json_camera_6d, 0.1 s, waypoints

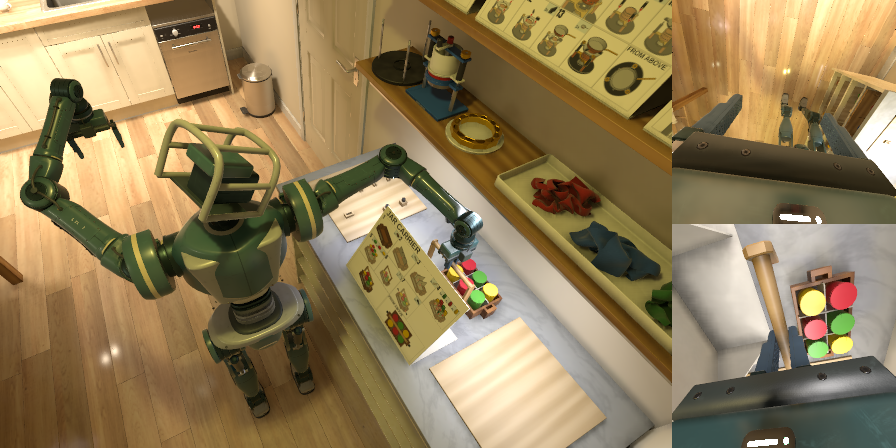R 373 129 1302, -2 61 79, 89 -35 29, 15. L -740 -238 1261, -1 62 79, 90 -34 28, 110. Base. Camera 1274, 1 -62 -79
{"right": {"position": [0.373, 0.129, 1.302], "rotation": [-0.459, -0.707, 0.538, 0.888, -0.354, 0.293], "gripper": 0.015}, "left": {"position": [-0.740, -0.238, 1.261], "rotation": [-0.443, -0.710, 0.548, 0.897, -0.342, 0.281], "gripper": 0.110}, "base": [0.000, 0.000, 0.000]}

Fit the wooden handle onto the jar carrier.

{"right": {"position": [0.391, 0.160, 1.281], "rotation": [-0.454, -0.705, 0.544, 0.891, -0.348, 0.292], "gripper": 0.000}, "left": {"position": [-0.740, -0.238, 1.261], "rotation": [-0.443, -0.710, 0.548, 0.897, -0.342, 0.281], "gripper": 0.110}, "base": [0.000, 0.000, 0.000]}
